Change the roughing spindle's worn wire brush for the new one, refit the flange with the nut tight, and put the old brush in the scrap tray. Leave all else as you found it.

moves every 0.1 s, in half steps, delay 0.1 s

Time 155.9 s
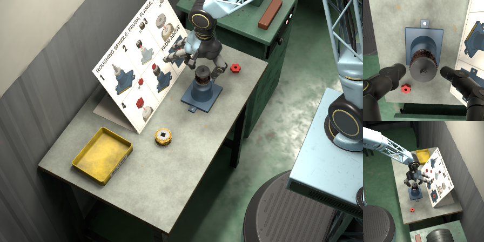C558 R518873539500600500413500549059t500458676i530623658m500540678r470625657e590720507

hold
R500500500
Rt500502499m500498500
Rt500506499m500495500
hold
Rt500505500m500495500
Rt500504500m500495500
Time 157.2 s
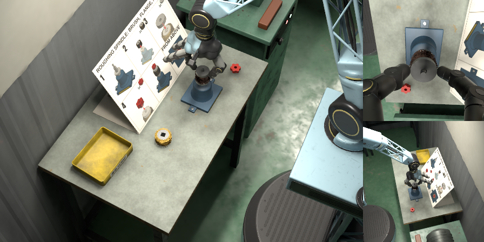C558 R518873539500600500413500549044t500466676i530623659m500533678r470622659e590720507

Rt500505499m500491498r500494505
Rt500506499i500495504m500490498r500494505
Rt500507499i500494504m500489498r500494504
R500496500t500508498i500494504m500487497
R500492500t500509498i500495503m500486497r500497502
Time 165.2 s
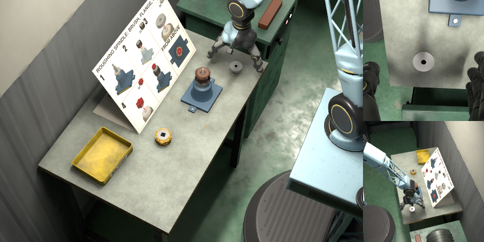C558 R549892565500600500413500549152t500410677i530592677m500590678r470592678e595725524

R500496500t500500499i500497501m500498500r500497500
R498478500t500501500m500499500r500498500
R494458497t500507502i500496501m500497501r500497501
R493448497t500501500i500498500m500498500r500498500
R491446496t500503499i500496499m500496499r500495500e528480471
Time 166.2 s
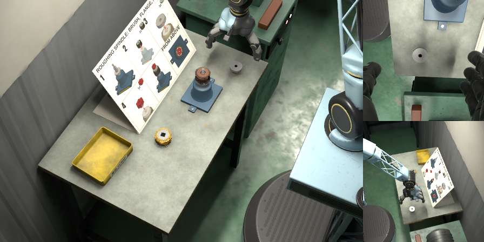C558 R545872562500600500413500549142t500415676i530580678m500581678r470581678e603718512

R465468469t500509500i500495500m500495500r500494500
R467468469t500509500i500495500m500495500
R467470469t500508500i500495500m500495500r500495500
R462478466t500507500i500495500m500495500r500496500
R458488462t500506499i500495500m500494500r500494500
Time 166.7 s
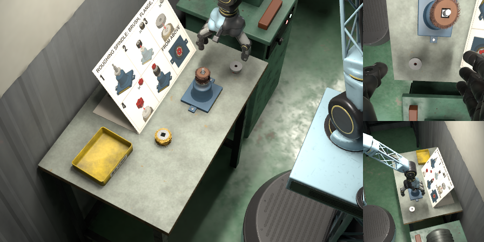C558 R535864554500600500413500549122t500427676i530573678m500573678r470573678e603716504

R456494461t500506499i500495500
R456496461t500506499i500495500m500494500r500494500
R456496463t500505500i500495500m500495500r500495500
R458498465t500505500i500495500m500495500r500494500
R468508474t500505500i500495500m500495500r500495500
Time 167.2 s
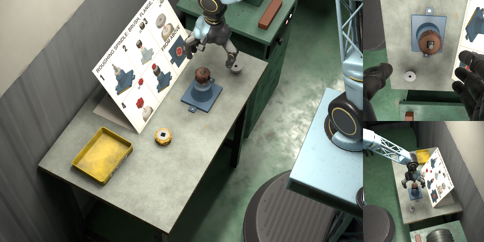C558 R523862544500600500413500549106t500435676i530565678m500565678r470566678e599716502

R477518481t500501500i500495500m500495500r500495500
R483524484t500503500i500494500m500495500r500495500
R485522485t500502500i500494500m500495500r500495500
R492522488t500502500i500494500m500495500r500495500
R497524495t500503500i500495500m500495500r500495500
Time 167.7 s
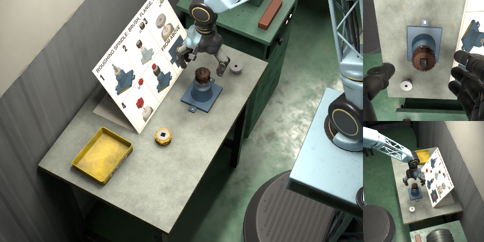C558 R518867539500600500413500549096t500439676i530557678m500558678r470558678e594718504

R500526500i500495500m500495500r500495500
R500526502t500505500i500495500m500495500r500495500
R500526500i500496500m500495500r500495500
R500526502t500505500i500495500m500495500r500495500
R500524500t500504500r500496500
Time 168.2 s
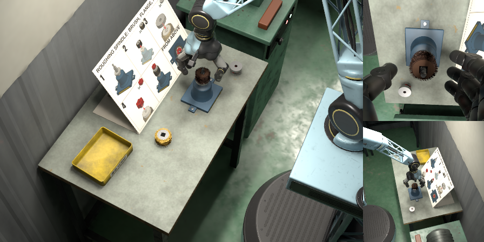C558 R517874539500600500413500549084t500443676i530551678m500551678r470551678e590720507

R502524498t500505500
Rt500505500
R500504500i500498500m500498500r500498500
Rt500507500i500496500m500495500r500495500
Rt500501500i500500501m500499500r500499500
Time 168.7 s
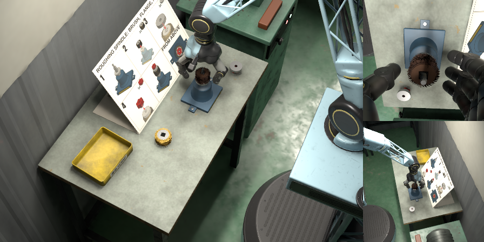C558 R518878539500600500413500549075t500449676i530547678m500548678r470547678e587722510

Rt500501500i500499500m500499500r500499500
Rt500503500i500496500m500497500r500497500
Rt500505500m500495500r500495500
Ri500495500m500495500r500495500
Rt500505500i500495500m500495500r500495500
Rt500505500i500495500m500495500r500495500
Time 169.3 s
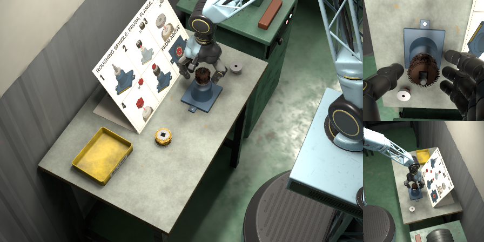C558 R518878539500600500413500549064t500455676i530542678m500542678r470542678e587722510

Rt500505500i500495500m500495500r500495500
Rt500505500i500495500m500495500r500495500
Rt500505500i500495500m500500499r500495500
Rt500499500i500495500r500495500
Rt500499500i500495500r500495500
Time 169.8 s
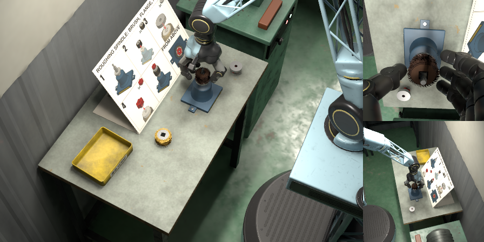C558 R518878539500600500413500549055t500460676i530535678m500538678r470535678e587722510

Ri500495500r500495500
Ri500495500m500501501r500495500
Ri500495500r500495500
Ri500495500r500495500
Ri500495500r500495500
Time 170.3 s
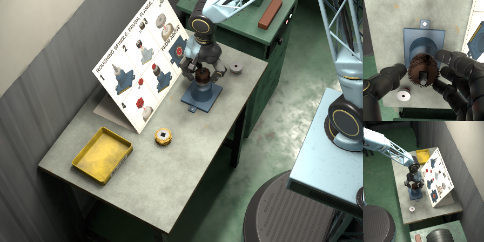C558 R518878539500600500413500549058t500459676i530528678m500540678r470528678e587722510

Ri500495500r500495500
Ri500495500r500495500
Ri500499500r500499500
Rt500508499i500497499m500496499r500497499
Rt500516497i500494498m500492499r500494498
